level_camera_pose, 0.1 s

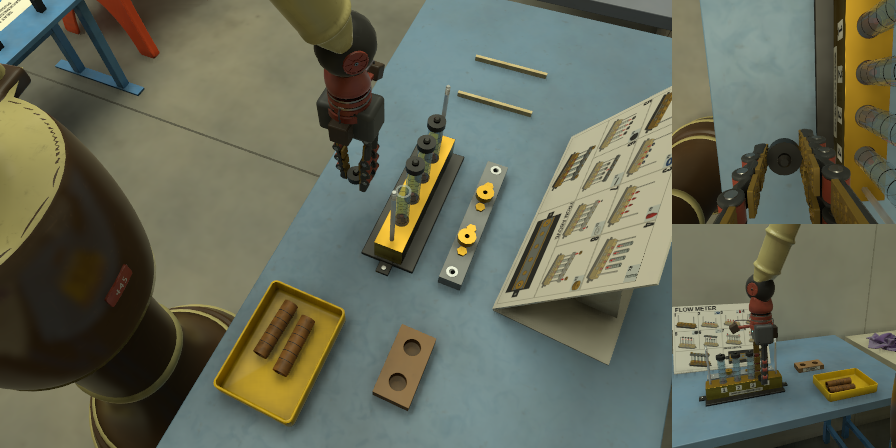R -14 736 548, 2 100 0, 90 -1 -44, 29. Camera 1668, -6 86 52, 100 7 0
R496684387502600500590499456029

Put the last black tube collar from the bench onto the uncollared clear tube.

R498671386501600500590499456023
